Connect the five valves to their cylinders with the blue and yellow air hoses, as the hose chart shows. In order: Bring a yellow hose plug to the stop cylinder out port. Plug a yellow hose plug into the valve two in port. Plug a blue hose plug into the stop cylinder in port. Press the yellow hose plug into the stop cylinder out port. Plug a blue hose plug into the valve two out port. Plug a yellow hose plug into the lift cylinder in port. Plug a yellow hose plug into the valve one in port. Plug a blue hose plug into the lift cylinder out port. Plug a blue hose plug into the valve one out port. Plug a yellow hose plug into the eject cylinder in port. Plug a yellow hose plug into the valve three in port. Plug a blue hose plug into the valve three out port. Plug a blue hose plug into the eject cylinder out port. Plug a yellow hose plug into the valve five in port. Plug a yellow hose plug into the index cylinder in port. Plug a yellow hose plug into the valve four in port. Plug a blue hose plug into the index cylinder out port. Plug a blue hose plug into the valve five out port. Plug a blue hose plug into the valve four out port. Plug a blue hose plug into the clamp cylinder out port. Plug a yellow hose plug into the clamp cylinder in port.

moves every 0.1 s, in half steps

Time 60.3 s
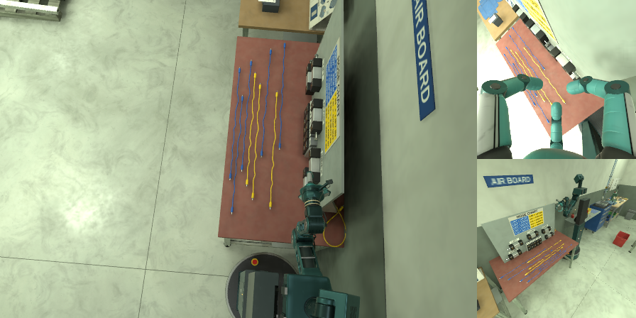C572 R593898346523578559529552420041t500466641i523513636m477513636e585928290

R498590473477490498500t500505495
R497588469477492498500t500504498
R498584467479492498500
R499586465479492498500t500502500
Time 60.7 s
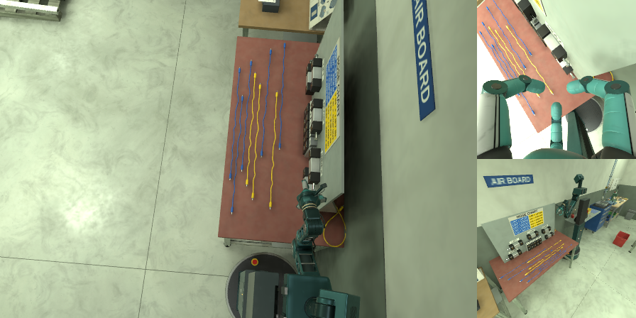C572 R593917339522585547536538415038t500471637i523513637m477513637e586938280

R502588462477492498500
R503586458477494499500
R502584456478494500500
R504580452478494500500
